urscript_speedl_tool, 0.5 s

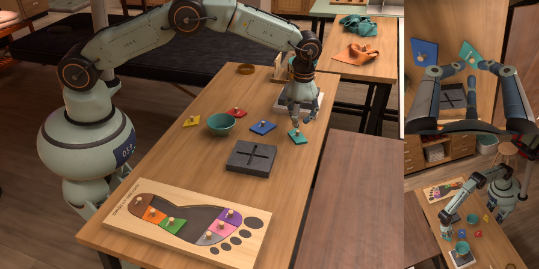R 272 648 961, 0 100 0, 51 0 -86, 28, tips 0 -22 146, 19 11 146, -19 11 146. Base. Camera 1570, -4 58 81, 100 7 0

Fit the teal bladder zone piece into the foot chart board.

speedl(in_tool([0.004, -0.002, 0.045, 0.00, -0.01, 0.03]), a=5)
rq_move(205)
set_thumb([0.000, 0.000, 0.000])
set_index([0.000, 0.000, 0.000])
set_middle([0.000, 0.000, 0.000])
set_base([0.000, 0.000, 0.000])
